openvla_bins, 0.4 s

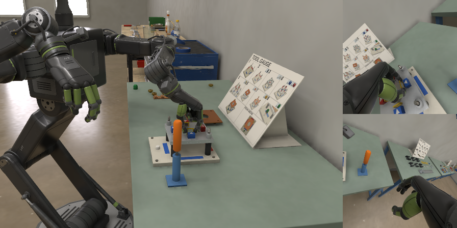R -211 -3 715, -2 93 37, 80 24 -55, 41, tips 15 19 124, 24 75 125, 6 75 126, -10 40 66, -21 39 60. L 63 51 991, 1 94 33, -99 4 -10, 9, tips 15 -29 124, 15 -64 125, 7 -44 70, -10 -41 61, -21 -40 55. Base. Camera 517, 2 -93 -37

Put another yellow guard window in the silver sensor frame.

128 128 128 128 128 128 109 128 128 128 128 128 128 128 128 128 128 128 128 128 128 128 129 130 129 129 120 125 0 129 128 128 128 128 128 128 128 128 128 128 128 128 128 128 128 128 128
